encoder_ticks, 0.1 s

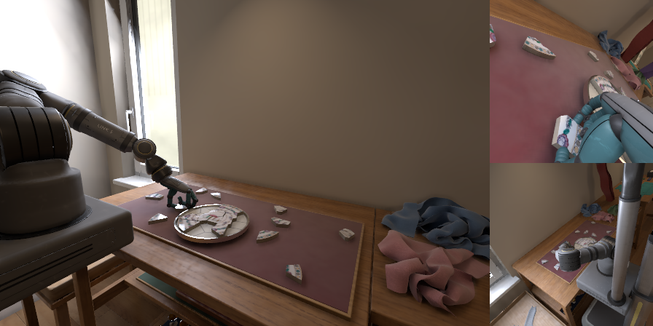R joints -82 68 -69 134 59 27 43, 385 -28 791, 0 0 -100, 37 -93 0, 21, tips 13 16 91, 14 62 92, 5 37 59. Torso joints 526. Base. Camera -101 -534 1096, 85 49 -22, 50 -87 1
1119,2817,1268,3571,2721,2359,2534,21,13,16,91,14,62,92,5,37,59,526,0,0,2048

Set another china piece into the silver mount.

1103,2810,1237,3576,2701,2378,2536,6,14,23,89,15,55,89,5,37,56,526,0,0,2048
